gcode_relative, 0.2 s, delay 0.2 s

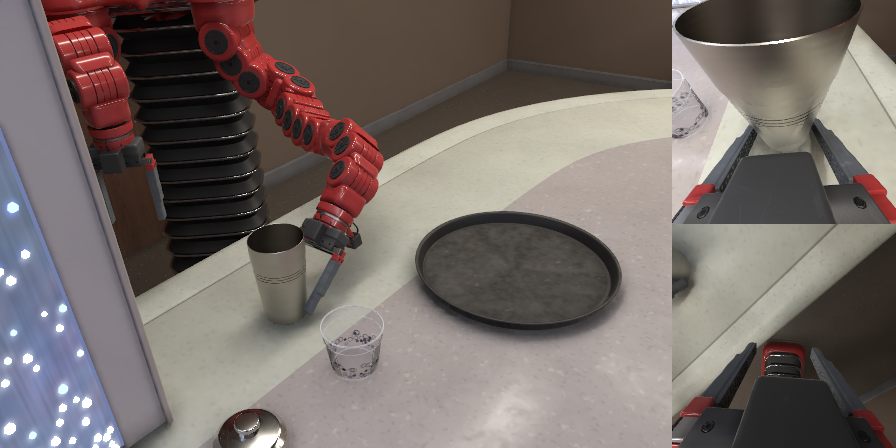R 628 46 148, 0 0 -100, 0 -100 0, 80. L 737 311 23, 60 -52 -60, -65 -76 1, 80. Camera 1526 415 626, -86 -2 -51, 2 100 -7

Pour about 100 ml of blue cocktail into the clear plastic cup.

T2 G91 G1 X0.3 Y-0.4 Z0.1
